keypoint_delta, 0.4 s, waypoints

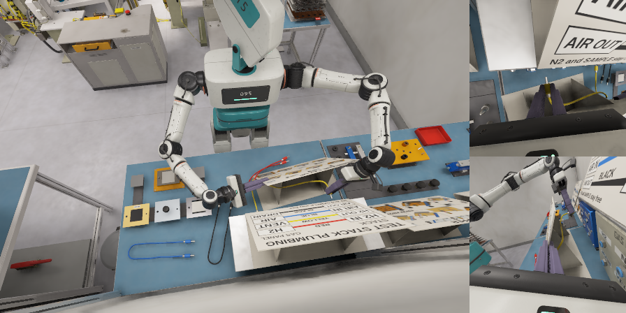R 125 874 334, 90 22 38, 23 50 -84, 2. L 406 889 293, -34 93 -16, -91 -37 -20, 14. Base. Camera 1060, -1 89 46, 100 1 0

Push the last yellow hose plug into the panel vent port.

R483500499500502498498498505 L500500500513505503487494497 B500500500
